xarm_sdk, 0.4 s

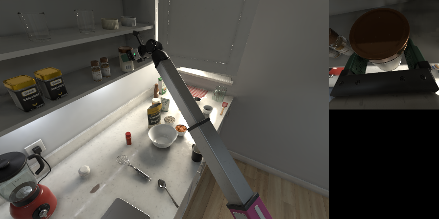R 1023 -361 638, 91 7 -41, 7 -100 0, 77. Camera 364 374 941, 40 -72 -57, -86 -51 4
arm.set_servo_cartesian([1023.3, -360.9, 637.7, -179.4, -65.7, 3.7])
arm.set_gripper_position(694)

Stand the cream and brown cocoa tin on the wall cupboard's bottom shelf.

arm.set_servo_cartesian([1058.1, -359.4, 633.0, -179.4, -65.9, 3.7])
arm.set_gripper_position(605)
